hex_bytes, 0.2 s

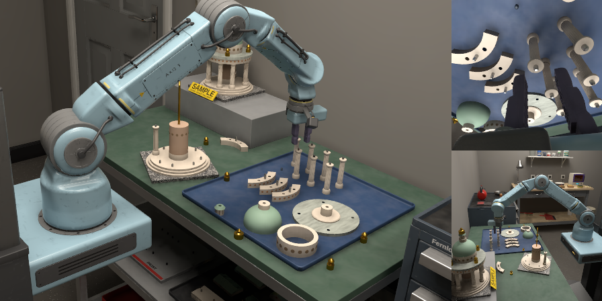R 223 607 1422, 0 100 0, 90 0 44, 28. Camera 729, 2 42 91, 100 -5 0

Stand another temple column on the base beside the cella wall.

8057FA84E8008008009B6
